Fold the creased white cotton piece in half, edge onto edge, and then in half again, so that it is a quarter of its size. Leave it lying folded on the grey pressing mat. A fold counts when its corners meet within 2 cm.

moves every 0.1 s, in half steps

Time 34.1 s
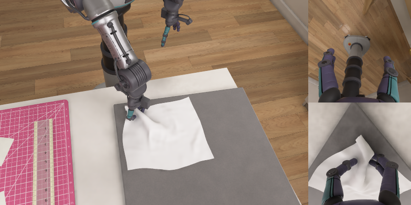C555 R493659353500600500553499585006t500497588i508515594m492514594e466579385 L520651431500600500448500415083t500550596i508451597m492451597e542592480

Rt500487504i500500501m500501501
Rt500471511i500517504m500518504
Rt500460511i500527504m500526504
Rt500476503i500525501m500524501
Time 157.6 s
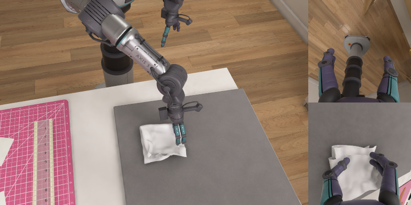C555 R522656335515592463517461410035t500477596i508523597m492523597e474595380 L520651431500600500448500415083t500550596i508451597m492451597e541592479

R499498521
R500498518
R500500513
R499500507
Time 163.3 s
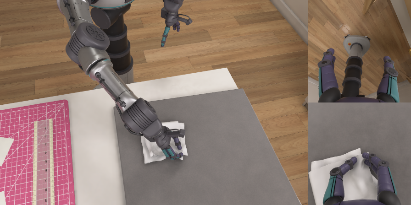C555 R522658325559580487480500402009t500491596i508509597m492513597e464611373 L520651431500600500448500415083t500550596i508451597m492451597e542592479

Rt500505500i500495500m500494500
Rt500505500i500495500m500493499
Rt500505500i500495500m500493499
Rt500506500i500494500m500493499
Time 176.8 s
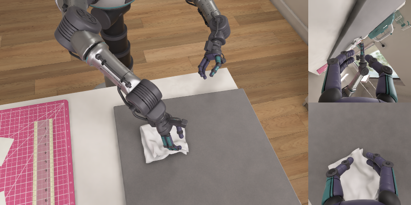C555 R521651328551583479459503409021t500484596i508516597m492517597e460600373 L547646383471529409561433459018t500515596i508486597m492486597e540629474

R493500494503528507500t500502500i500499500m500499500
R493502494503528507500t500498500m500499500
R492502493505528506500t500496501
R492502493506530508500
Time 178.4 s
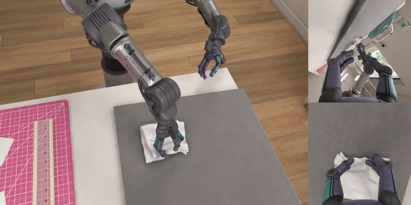C555 R516653323516593466410500457019t500484596i508515597m492515596e474601379 L547646383471529409561433459018t500515596i508486597m492486597e540629474

hold
hold
R496500500
R491502500
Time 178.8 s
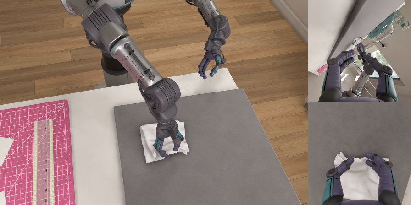C555 R516653322516593466410500457019t500484596i508515597m492515596e474601379 L547646383471529409561433459018t500515596i508486597m492486597e540629474

R490502498
R490500498
R488502499
R488502497
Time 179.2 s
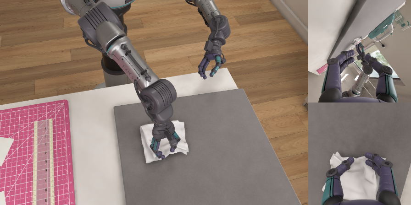C555 R514654322516593466410500457019t500484596i508515597m492515596e472600378 L547646383471529409561433459018t500515596i508486597m492486597e540629474

R489502496
R489504496
R490504498
R491504500
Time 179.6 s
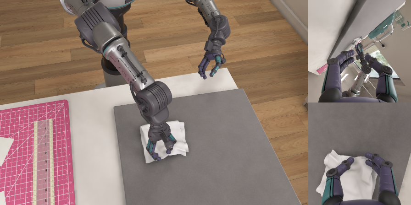C555 R511655321516593466410500457019t500484596i508515597m492515596e471599377 L547646383471529409561433459018t500515596i508486597m492486597e540629474

R493506499
R493506499
R496506500
R498506501
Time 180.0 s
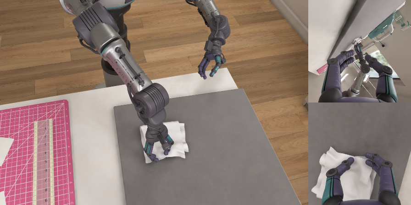C555 R510656321516593466410500457019t500484596i508515597m492515596e470599377 L547646383471529409561433459018t500515596i508486597m492486597e540629474

R498506501
R497506499
hold
hold
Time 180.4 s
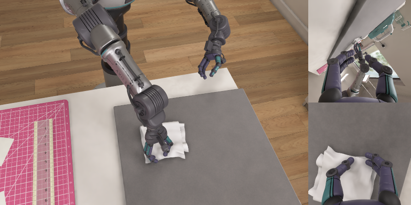C555 R510657321516593466410500457019t500484596i508515597m492515596e470600377 L547646383471529409561433459018t500515596i508486597m492486597e540629474

hold
R500496500
R500492500
R501488502
R501486502
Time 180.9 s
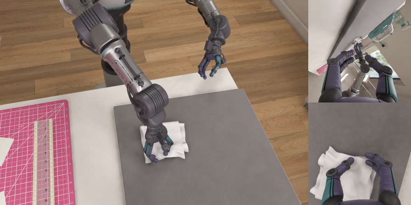C555 R510656321516593466410500457019t500484596i508515597m492515596e470599377 L547646383471529409561433459018t500515596i508486597m492486597e540629474

R500486500
R502486499
R503486501
R504488503
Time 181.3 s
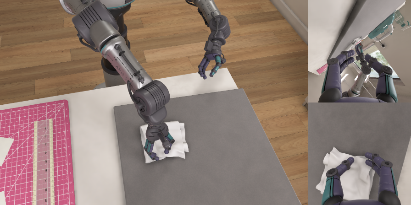C555 R510653321516593466410500457019t500484596i508515597m492515596e470598377 L547646383471529409561433459018t500515596i508486597m492486597e540629474

R503490501
R503492501
hold
R500496500
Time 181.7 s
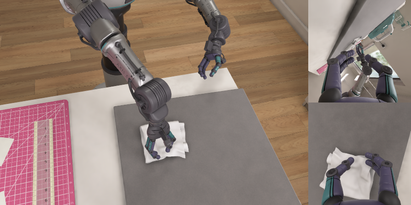C555 R511652321516593466410500457019t500484596i508515597m492515596e470598378 L547646383471529409561433459018t500515596i508486597m492486597e540629474

R500498500
hold
Rt500498500i500502500m500502500
R503498501499494498500t500496500i500504500m500504500
R506498504498486496500
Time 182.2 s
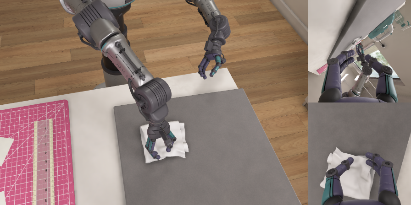C555 R511651321517593466410500455022t500483596i508516597m492517596e470598377 L547646383471529409561433459018t500515596i508486597m492486597e540629474

R510498507496482495500e481494493
R511498506495480494500e477496493
R512498507496476491500e484494494
R515498508494474492500e485496496
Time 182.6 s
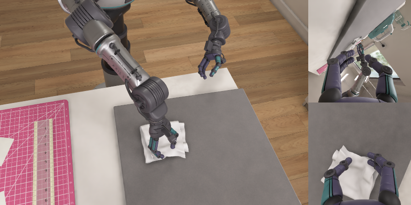C555 R514651322527590467419503442027t500481596i508519597m492519596e467596376 L547646383471529409561433459018t500515596i508486597m492486597e539629474

R517500508493474490500e484502494
R516500506493472490500
R514500507493470490500
R515502508493470490500
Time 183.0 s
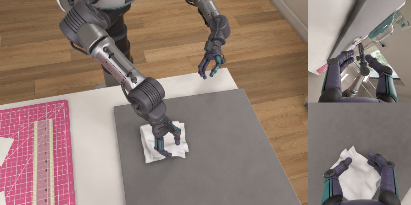C555 R518651324540586469434505425027t500480596i508519597m492519596e463597375 L547646383471529409561433459018t500515596i508486597m492486597e540629474

R515504508495470489500
R514504507495468489500
R511504506493468490500
R510504507493470490500
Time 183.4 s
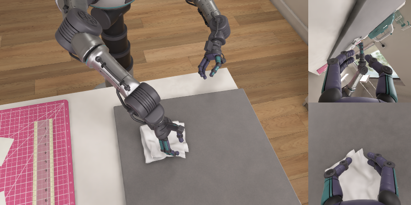C555 R521652325554581477454505411027t500480596i508519597m492519596e460601373 L547646383471529409561433459018t500515596i508486597m492486597e540629474

R509504505493472490500
R508502503493472490500
R505502502494472492500
R505502502494474492500
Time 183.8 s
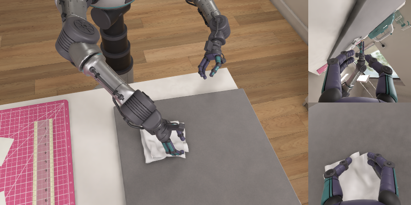C555 R523653326563576486474503403027t500480596i508519597m492519596e459607372 L547646383471529409561433459018t500515596i508486597m492486597e540629474

R504502503496476491500
R501502502497478493500
R500504500495480494500
R503508501496484495500
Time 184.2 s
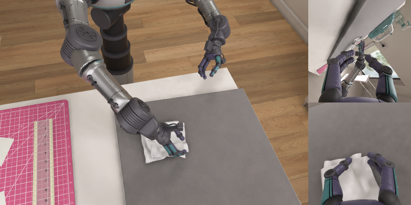C555 R524653326569572495491501400027t500480596i508519597m492519596e460611372 L547646383471529409561433459018t500515596i508486597m492486597e540629474

R501512502
R501514502499498498500
R498514501
R498514501
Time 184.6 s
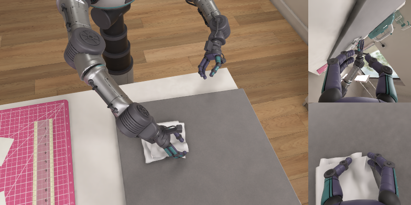C555 R524657327571571496495500400027t500480596i508519597m492519596e461614372 L547646383471529409561433459018t500515596i508486597m492486597e540629474

R500510500
R500506500
R500502500
hold
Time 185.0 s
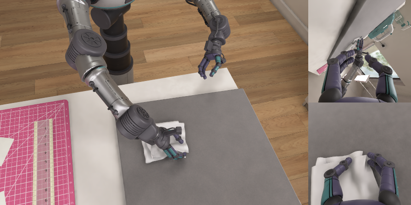C555 R524658327571571496495500400027t500480596i508519597m492519596e462615372 L547646383471529409561433459018t500515596i508486597m492486597e540629474

hold
R501500502493504503500t500503500i500497500m500497500
R500500504484506503500t500505500i500495500m500496500
R501498506479508503500
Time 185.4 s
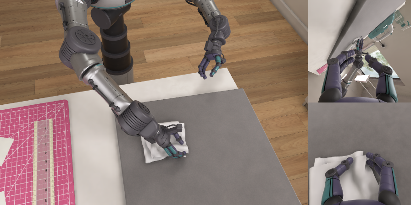C555 R524658327569571488492492401021t500484596i508516597m492516596e459613371 L547646383471529409561433459018t500515596i508486597m492486597e540629474

R501496506480508505500t500505500i500495500m500496500
R500496504484506503500t500505500i500495500m500496500
R500498504489504501500t500505500i500495500m500496500
Rt500505500i500495500m500496500
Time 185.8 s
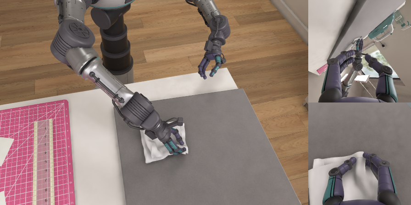C555 R524658328567571478488481403011t500489596i508510597m492512596e456607371 L547646383471529409561433459018t500515596i508486597m492486597e540629474

R500498500498502501500t500505500i500495500m500496500
Rt500505500i500495500m500496500
R501498502t500505500i500495500m500496500
Rt500505500i500495500m500496500
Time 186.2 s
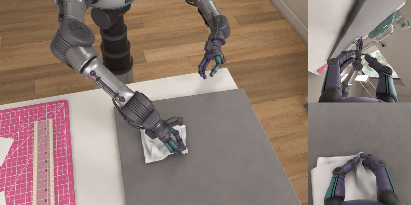C555 R524658328567571477487480403000t500495596i508505597m492508597e456607371 L547646383471529409561433459018t500515596i508486597m492486597e540629474

Rt500505500i500494500m500496500
Rt500505500i500494500m500495500
Rt500505500i500494500m500495500
Rt500505499i500495499m500494499
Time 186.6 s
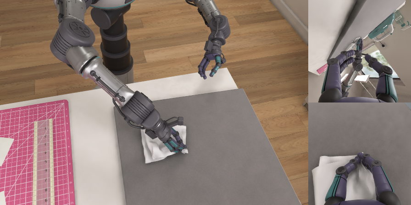C555 R524658328567571477488480403000t500497598i508501599m492506598e456607371 L547646383471529409561433459018t500515596i508486597m492486597e540629474

Rm500492499
hold
Ri500495498m500494498
Rt500512494i500491495m500491495
Rt500518489i500486492m500486492
Rt500521486i500484490m500483490
R500498500t500520487i500486492m500483491
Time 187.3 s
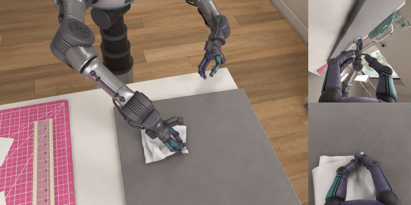C555 R524658328567571477488480403000t500499597i508496596m492506598e456607371 L547646383471529409561433459018t500515596i508486597m492486597e540629474

R500494500
R499492503
R500494504
R499494503
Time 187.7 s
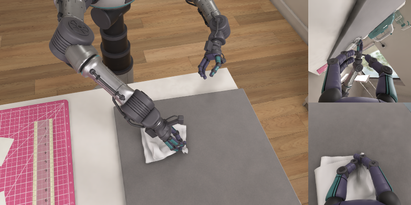C555 R524656328567571477488480403000t500499597i508495596m492506598e455606371 L547646383471529409561433459018t500515596i508486597m492486597e540629474

R497494504
R497494504
R499494503
R499496503
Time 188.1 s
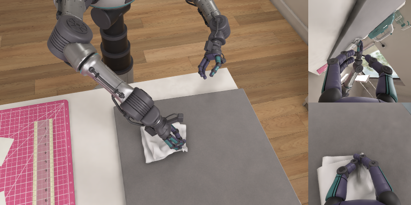C555 R524655329567571477488480403000t500499597i508495596m492506598e455605371 L547646383471529409561433459018t500515596i508486597m492486597e540629474

R497498504
R499498503
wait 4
R498500501
hold
R498502501
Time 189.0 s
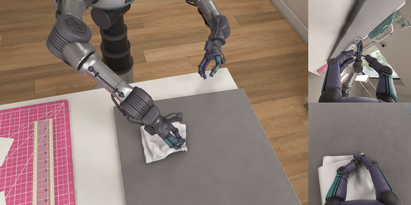C555 R523655329567571477488480403000t500499597i508495596m492506598e454604371 L547646383471529409561433459018t500515596i508486597m492486597e540629474

hold
R498502501
R496504502
hold
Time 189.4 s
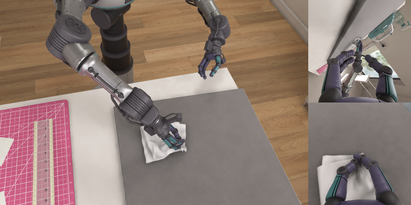C555 R523656329567571477487480403000t500499597i508495596m492506598e454604371 L547646383471529409561433459018t500515596i508486597m492486597e540629474

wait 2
Rt500515490i500494495m500485492
Rt500500497i500508500m500498497
Rt500482500i500524502m500513499
Rt500476500i500526502m500518499
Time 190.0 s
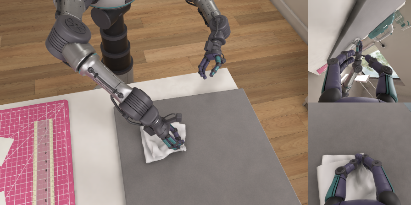C555 R523656329567571477488480403000t500496595i508500595m492508597e454604371 L547646383471529409561433459018t500515596i508486597m492486597e540629474

Rt500475500i500525502m500519500
Rt500487499m500511499
Rt500495499
Rm500501500
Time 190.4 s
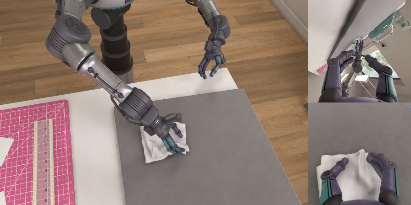C555 R523656329567571477488480403040t500474596i508524597m492525596e454604371 L547646383471529409561433459018t500515596i508486597m492486597e540629474

R501498502
hold
R500496500t500501500
R500494500
R500492500
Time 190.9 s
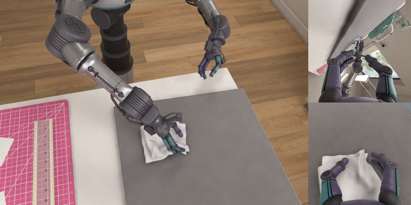C555 R523655329567571477488481403040t500474596i508525597m492525597e454604371 L547646383471529409561433459018t500515596i508486597m492486597e540629474

R498488501
R498486501
R498486501
R500484500
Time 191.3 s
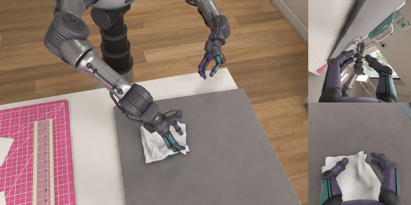C555 R523652330567571477488480403040t500474596i508525597m492525597e453602371 L547646383471529409561433459018t500515596i508486597m492486597e540629474

R500484500
R500488500
hold
hold
